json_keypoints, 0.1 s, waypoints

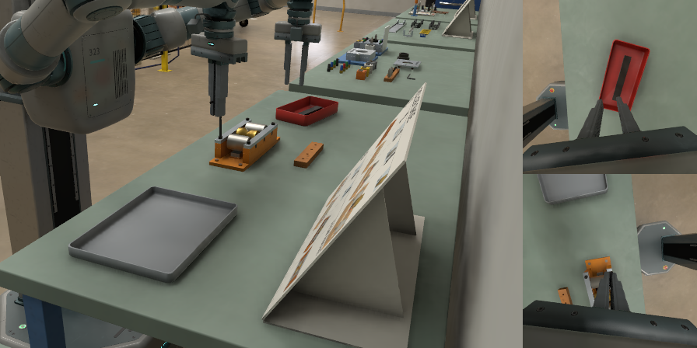R 474 -67 125, 0 0 -100, -95 30 0, 4. L 516 359 116, 0 0 -100, 98 18 0, 32. Base. Camera 986 -1113 467, -33 86 -39, 93 37 5
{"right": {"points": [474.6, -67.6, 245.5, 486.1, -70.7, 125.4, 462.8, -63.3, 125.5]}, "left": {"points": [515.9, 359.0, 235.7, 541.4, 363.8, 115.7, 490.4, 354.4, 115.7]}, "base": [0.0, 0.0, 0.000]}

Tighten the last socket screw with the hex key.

{"right": {"points": [469.5, -63.6, 244.8, 475.6, -71.2, 124.8, 463.4, -55.4, 124.8]}, "left": {"points": [516.3, 359.7, 235.7, 541.7, 363.8, 115.7, 490.6, 354.7, 115.8]}, "base": [0.0, -0.2, 0.000]}
